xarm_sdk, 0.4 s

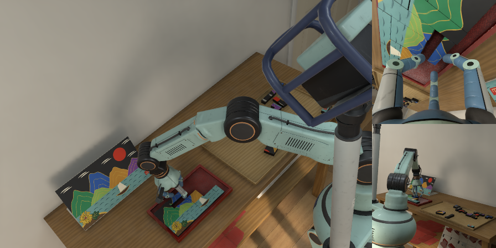R 457 350 40, -12 -22 -97, 99 1 -13, 42, tips 0 -29 147, 25 15 147, -25 15 147. Base. Camera -226 748 1221, 56 -40 -73, -69 -71 -13
arm.set_servo_cartesian([456.8, 350.4, 39.9, -172.5, 12.5, 92.0])
arm.set_gripper_position(253)
arm.move_thumb(0.0, -29.3, 147.0)
arm.move_index(24.9, 14.8, 146.8)
arm.move_middle(-25.0, 14.8, 146.8)
base.move(0.0, 0.0, 0.0)

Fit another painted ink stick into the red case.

arm.set_servo_cartesian([438.8, 351.0, 40.7, -172.5, 12.5, 92.0])
arm.set_gripper_position(255)
arm.move_index(24.9, 14.7, 146.8)
arm.move_middle(-25.3, 14.9, 146.9)
base.move(-0.1, -0.2, 0.0)
